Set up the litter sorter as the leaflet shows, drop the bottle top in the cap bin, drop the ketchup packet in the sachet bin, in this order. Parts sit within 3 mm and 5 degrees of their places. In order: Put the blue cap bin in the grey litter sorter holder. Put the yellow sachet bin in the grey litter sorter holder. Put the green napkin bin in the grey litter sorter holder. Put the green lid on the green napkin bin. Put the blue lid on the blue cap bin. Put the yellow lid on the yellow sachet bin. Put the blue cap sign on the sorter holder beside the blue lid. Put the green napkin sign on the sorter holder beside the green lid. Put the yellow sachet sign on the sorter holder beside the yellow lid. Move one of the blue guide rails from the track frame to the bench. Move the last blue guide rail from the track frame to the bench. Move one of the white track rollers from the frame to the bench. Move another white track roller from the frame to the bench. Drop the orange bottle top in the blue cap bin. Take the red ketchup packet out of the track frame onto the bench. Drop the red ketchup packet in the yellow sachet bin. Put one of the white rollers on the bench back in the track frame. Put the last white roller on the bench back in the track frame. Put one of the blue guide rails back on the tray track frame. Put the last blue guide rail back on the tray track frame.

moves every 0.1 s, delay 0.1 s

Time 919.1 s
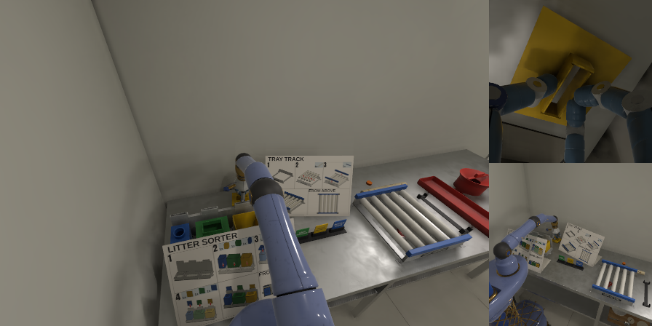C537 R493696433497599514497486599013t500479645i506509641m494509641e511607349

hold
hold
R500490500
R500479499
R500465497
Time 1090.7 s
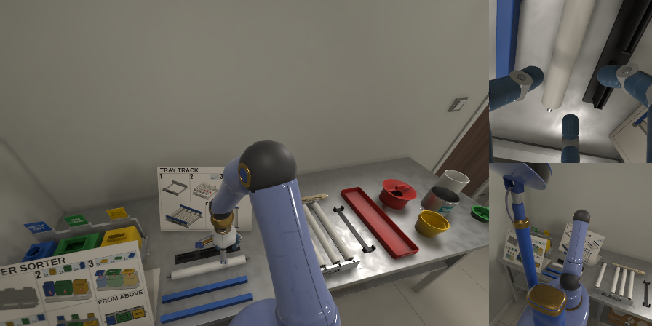C537 R473688351501600500494500600056t500464646i531518646m469518647e502558318

R474512490500488501500
R484511494500493501500
R492508498500496501500
R496504500
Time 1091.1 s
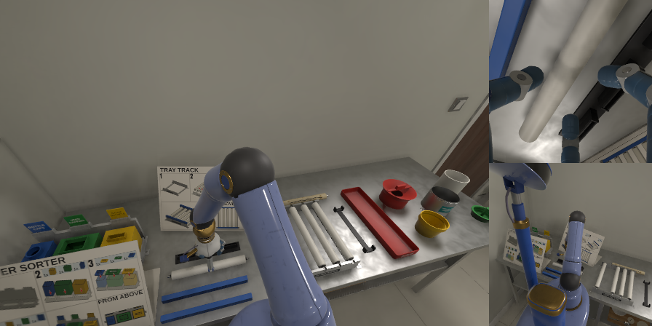C537 R463693348500600500478500598056t500464646i531518646m469518647e496562320

hold
hold
hold
hold
R498508501
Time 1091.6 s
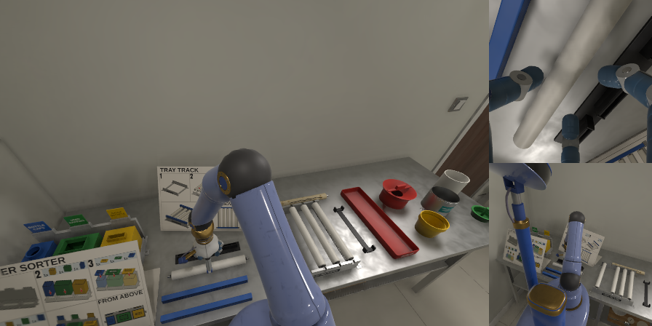C537 R462694348500600500477500597056t500464646i531518646m469518647e496562320

R497516501501500500500
R497518501
R499516500
R500513500500500500500
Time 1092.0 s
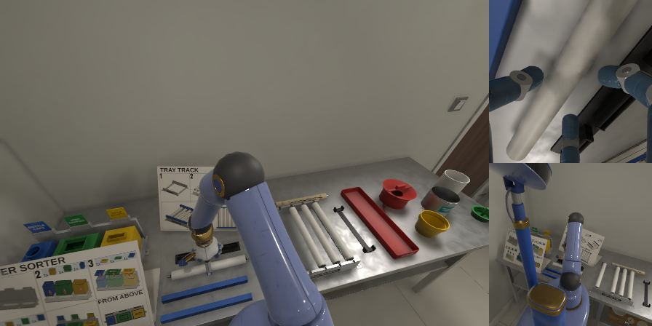C537 R461700348500600500477500597056t500464646i531518646m469518647e492567323

R500510500t500502500i498499500m502499500
R499507500t500503500i496498500m504497499
R499504500t500501500i498499500m501499500
Rt500502500i497498500m504498499
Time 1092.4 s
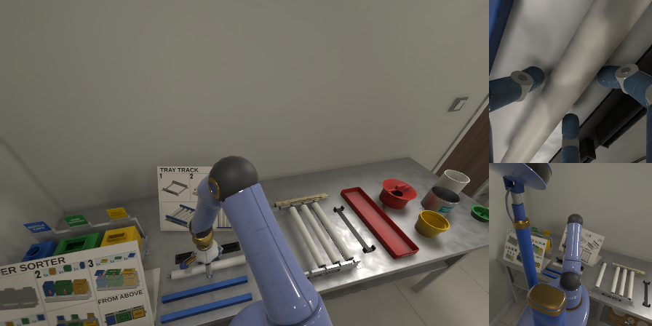C537 R461704348500600500477500597051t500466646i529517646m471517646e490570324

Rt500499500i501500500m499501500
Rt500502500i498499500m502499500
Rt500504500i496498500m504498500
Rm504498500
Rt500499500i496498500m504498500
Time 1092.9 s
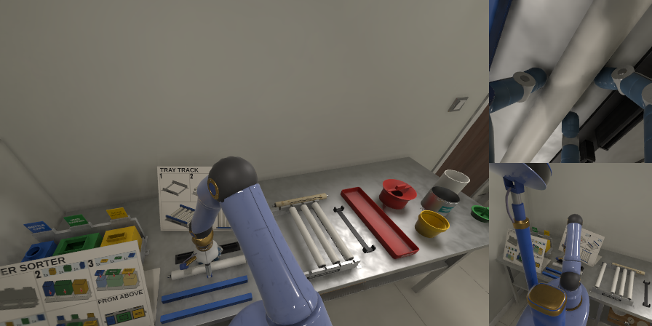C537 R461704348500600500477500597045t500469646i526515646m474515646e490570324

Rt500502499i498499499m502499499
Rt500506498i494496497m506496497
Rt500510497i490494496m510494496
Rt500510497i490494496
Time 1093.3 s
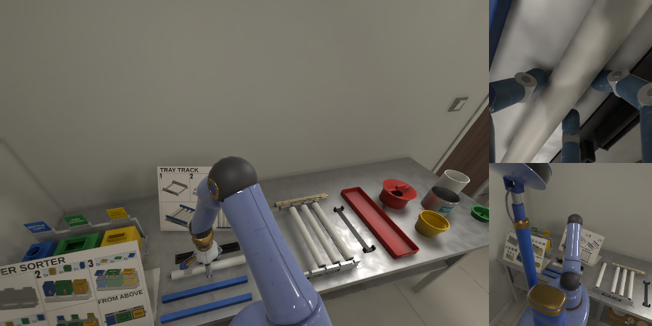C537 R461704348500600500477500597040t500470646i523514645m478514645e490570324

Rt500510497i491494497m509494497
Rt500511497m507494497
hold
hold
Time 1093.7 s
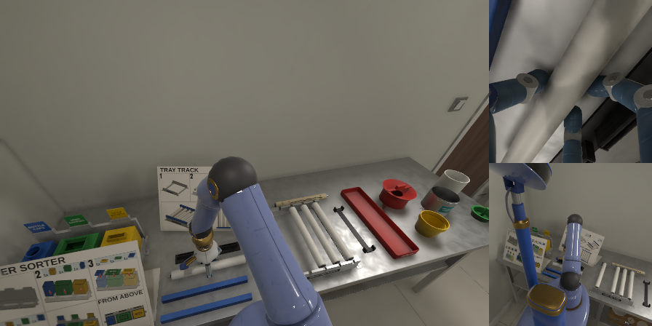C537 R461704348500600501477499597033t500470646i518513644m483513644e490570324

hold
R501496500
R501493500
R500491499
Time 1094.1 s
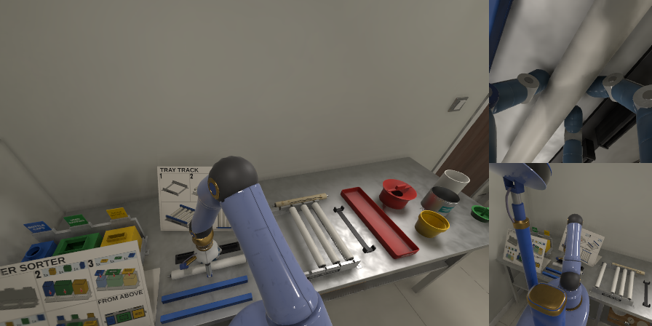C537 R461703348500600500477500597033t500471646i518513644m483513644e491569323

R499489500
R500487500
R501488500
R500492500
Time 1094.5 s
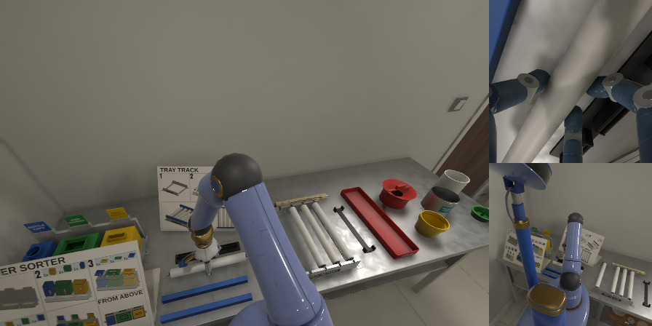C537 R461698348500600501477499597033t500471646i517513644m483513644e493565321

R500497500
hold
hold
R505490498500502500500
R512480496500505500500
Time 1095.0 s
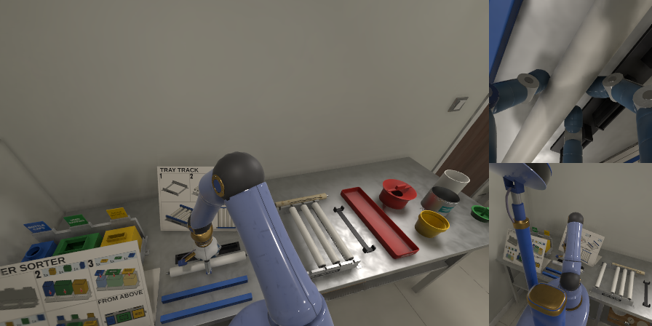C537 R462696348500600501478499598033t500471646i517513644m483513644e494564320

R526476491500511500500
R538477488499516500500
R546480490499519500500
R550485492500522499500
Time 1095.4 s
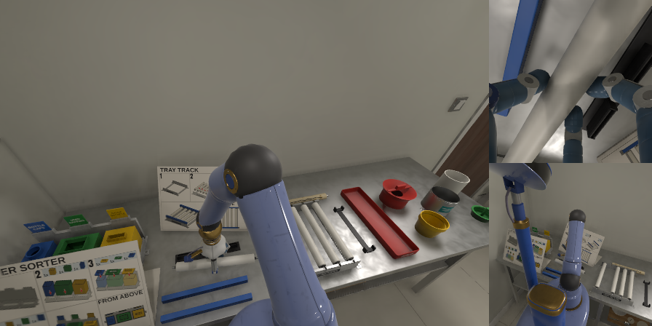C537 R474687344499600501496499600032t500471646i517513644m483513644e504554313

R551488495500524499500
R552490498499524500500
R553492502499525500500
R553493506499526499500
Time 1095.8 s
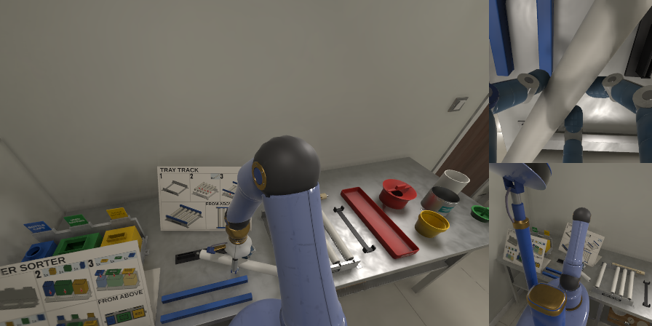C537 R497683342499600501531500595032t500471646i517513644m483513644e515548307

R551493511499526499500
R550494516500525499500
R549495521500525499500
R547497525500525499500
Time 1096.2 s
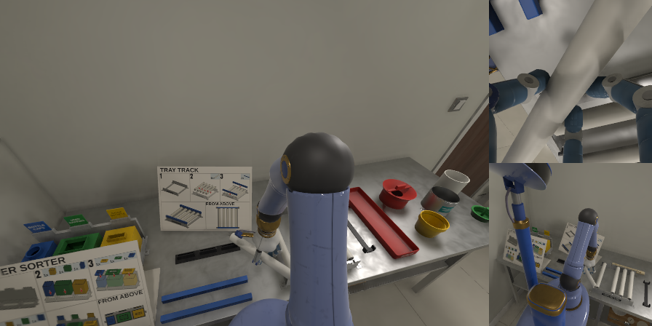C537 R519680348500600500565500576032t500471646i517513644m483513644e524547308

R545500530500525500500
R542502533500524500500e517512520
R539504535500523499500e515515522
R535507535501521499500
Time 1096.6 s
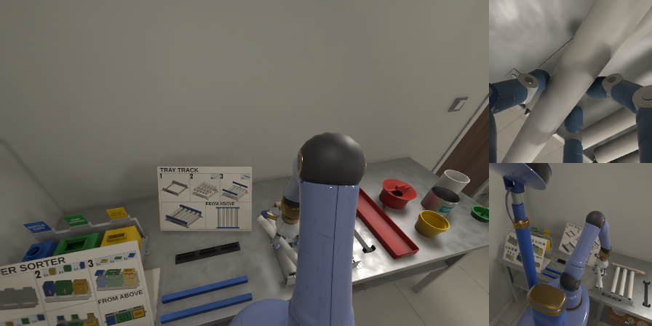C537 R538681361499600499589501547032t500471646i517513644m483513644e531553316

R528512531501518499500
R521516525501513499500
R512517516501507499500
R504515507501503500500
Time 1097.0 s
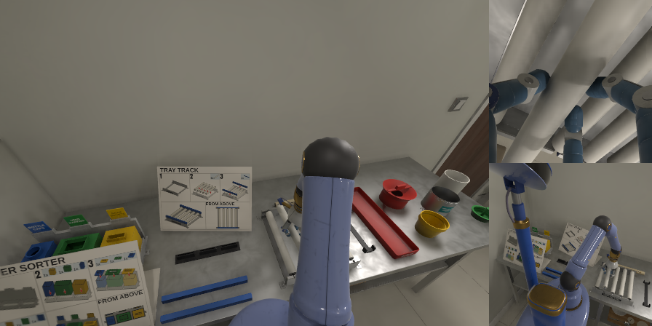C537 R550686373500600499597500524032t500471646i517513644m483513644e534561326

R500509502
R500504500
hold
hold
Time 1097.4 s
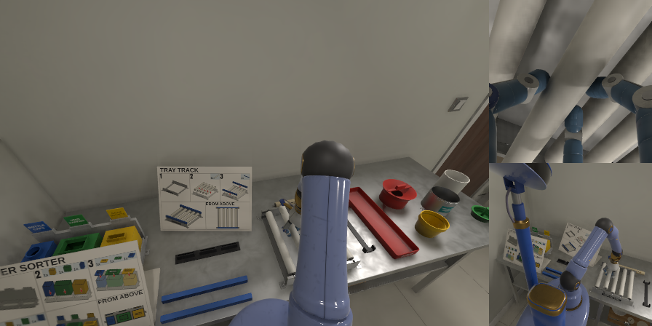C537 R550690375500600500597500523032t500471646i517513644m483513644e535563328

hold
R499500500
R498502501
R498504501501501500500
R498505500
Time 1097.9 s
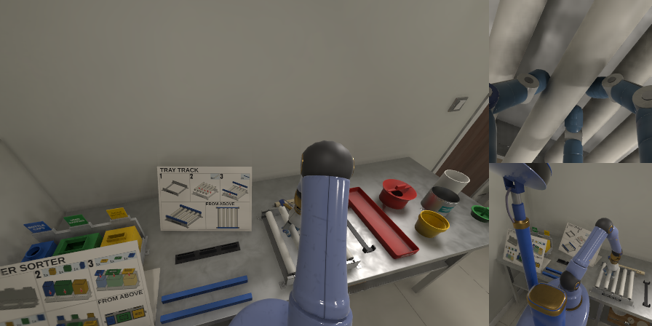C537 R550691375500600501597500522032t500471646i517513644m483513644e535564328

R499504500
R500504500
R500503500
R500503499
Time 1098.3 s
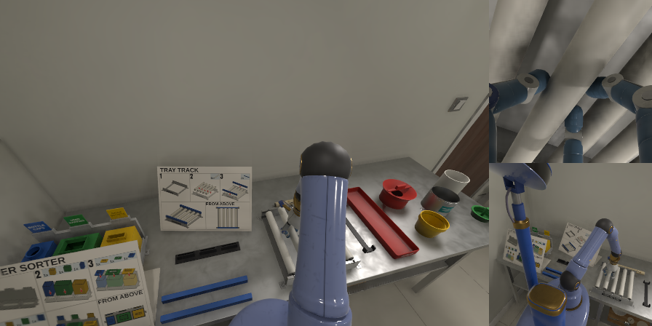C537 R549693375500600501598500522032t500471646i517513644m483513644e535565329

R500504500
R500505500
R500504500
R500504500
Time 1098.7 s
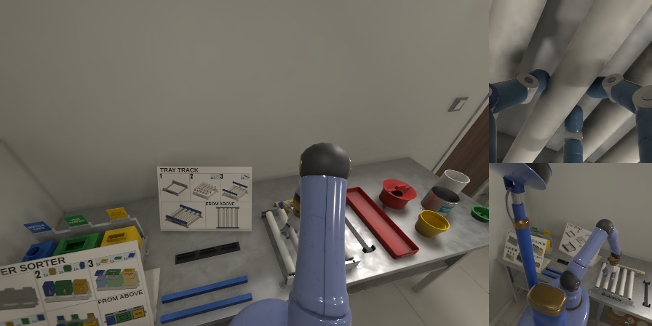C537 R549696375500600501598500522032t500471646i517513644m484514644e535566330

R500504500
R501504500
R501503500
R500503500
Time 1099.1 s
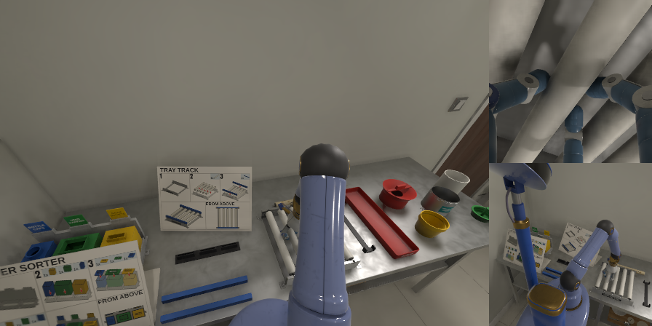C537 R550698375500600501598500522032t500471646i517513644m484513644e536567331

hold
R500499500
hold
hold
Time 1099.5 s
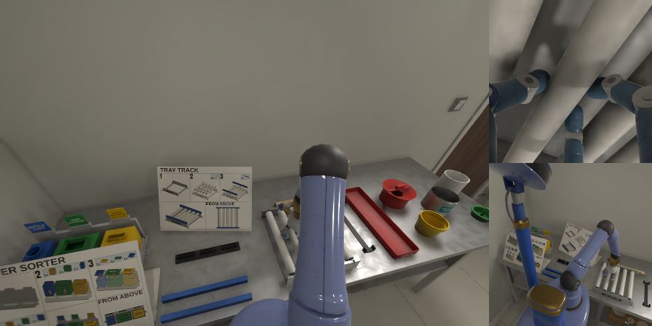C537 R550698375500600501598500522031t500471646i516513644m484513644e536567331

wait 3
Rt500509497m503495498
Rt500505498i502497500m498498500
Rt500498500i510502502m490502502
Rt500495501i514504503m486504503
Rt500494501i514504503m486504503
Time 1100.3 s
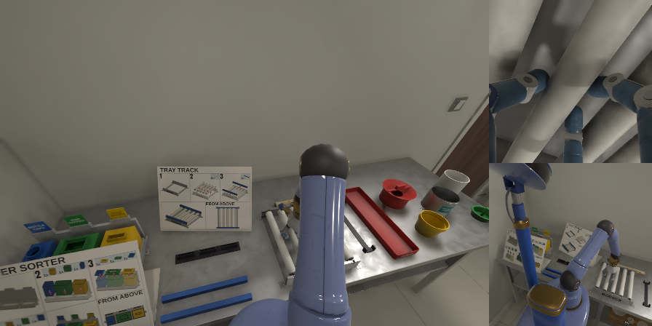C537 R550698375500600501598500522041t500469646i523515646m477515645e536567331

Rt500495500i509503501m490503501
Rt500498499i503501500m496501500
Rm499500500
Rt500501500m501500500
R500497500
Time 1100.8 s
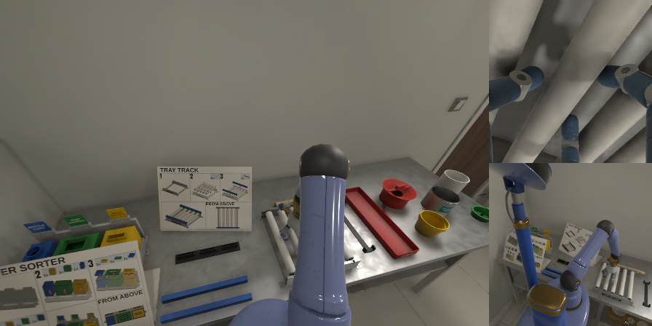C537 R550697375500600501598500522055t500465646i531517647m469518646e536567331

R499492500
R499484499
R498478498500498500500
R491476493500495500500
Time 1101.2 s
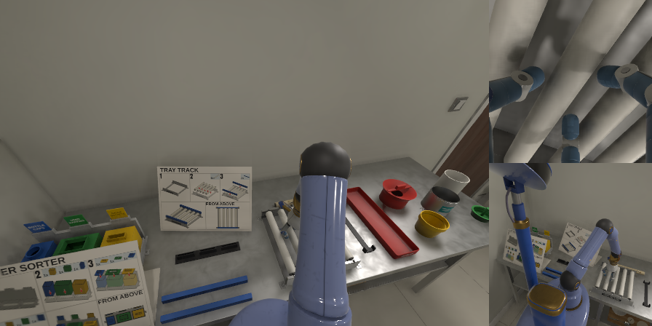C537 R549691375500600501597500523054t500465647i531517647m469518646e535563328

R481477486499490500500t500504500i496498500m503498500
R470482478499484500500t500505500i495498500m504498500
R463488472499481500500t500505500i495498500m504498500
R459493471499479500500t500505500i495498500m504498500
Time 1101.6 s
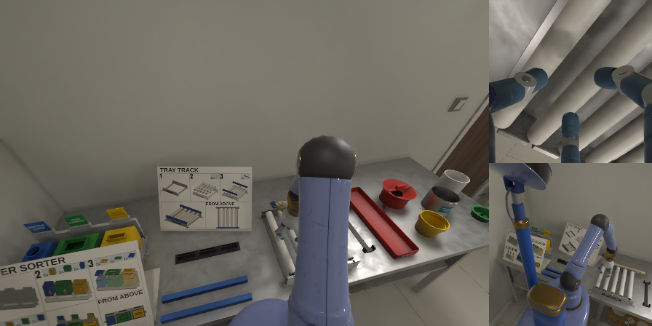C537 R537683366500600501590499543046t500470647i527516647m473516646e529555319

R458497471499478500500t500501500i499499500m501499500
R459500471500478500500t500504499i495497499m505497499
R459501471499478500500t500501500i499499500m502499500
R459503470499478501500t500503499i496497499m504498499
